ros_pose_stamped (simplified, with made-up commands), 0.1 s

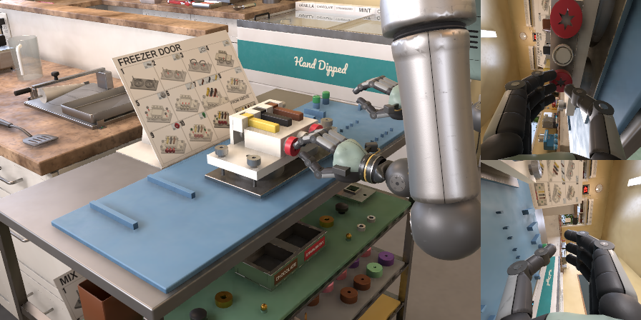R 419 -284 130, 100 0 0, 0 0 100, 15, tips 0 -17 145, 23 15 147, 0 16 147, -23 14 146. L 377 40 96, 100 0 0, 0 0 -100, 12, tips 0 15 144, 23 -16 146, 0 -15 146, -23 -16 146. Base. Camera -231 930 566, 61 -67 -42, -75 -66 -4
right_pose: {position: {x: 0.4193, y: -0.2842, z: 0.1301}, orientation: {x: 0.501, y: 0.500, z: 0.501, w: 0.499}}
right_gripper: {position: 0.0147}
right_thumb: {thumb_x: 0.0000, thumb_y: -0.0169, thumb_z: 0.1447}
right_index: {index_x: 0.0230, index_y: 0.0145, index_z: 0.1467}
right_middle: {middle_x: 0.0000, middle_y: 0.0155, middle_z: 0.1469}
right_ring: {ring_x: -0.0230, ring_y: 0.0144, ring_z: 0.1463}
left_pose: {position: {x: 0.3774, y: 0.0401, z: 0.0963}, orientation: {x: -0.502, y: 0.499, z: -0.499, w: 0.501}}
left_gripper: {position: 0.0118}
left_thumb: {thumb_x: 0.0000, thumb_y: 0.0147, thumb_z: 0.1437}
left_index: {index_x: 0.0230, index_y: -0.0156, index_z: 0.1457}
left_middle: {middle_x: 0.0000, middle_y: -0.0148, middle_z: 0.1459}
left_ring: {ring_x: -0.0230, ring_y: -0.0160, ring_z: 0.1457}
base: {forward: 0.0000, left: 0.0000, turn_left: 0.000}

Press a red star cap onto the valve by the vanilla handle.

right_pose: {position: {x: 0.4193, y: -0.2841, z: 0.1302}, orientation: {x: 0.500, y: 0.500, z: 0.500, w: 0.499}}
right_gripper: {position: 0.0148}
right_thumb: {thumb_x: 0.0000, thumb_y: -0.0168, thumb_z: 0.1454}
right_index: {index_x: 0.0230, index_y: 0.0149, index_z: 0.1468}
right_ring: {ring_x: -0.0230, ring_y: 0.0148, ring_z: 0.1464}
left_gripper: {position: 0.0049}
left_thumb: {thumb_x: 0.0000, thumb_y: 0.0121, thumb_z: 0.1430}
left_index: {index_x: 0.0230, index_y: -0.0143, index_z: 0.1453}
left_middle: {middle_x: 0.0000, middle_y: -0.0129, middle_z: 0.1455}
left_ring: {ring_x: -0.0230, ring_y: -0.0147, ring_z: 0.1453}
